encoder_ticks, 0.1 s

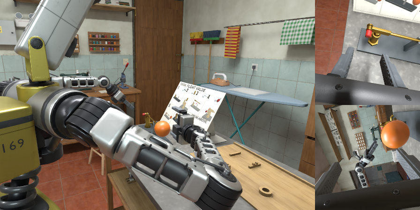R joints 36 60 -49 104 -20 23 -4, 511 -144 173, 53 85 0, -3 2 -100, 104. L joints 87 52 -88 84 87 -45 1, 630 232 150, 60 -36 -72, -52 -86 0, 50. Torso joints 380. Base. Camera -220 -601 472, 77 58 -26, 60 -80 1
2461,2730,1491,3234,1823,2307,2005,104,3038,2634,1046,2999,3039,1534,2062,50,380,0,0,2048

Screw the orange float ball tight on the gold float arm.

done
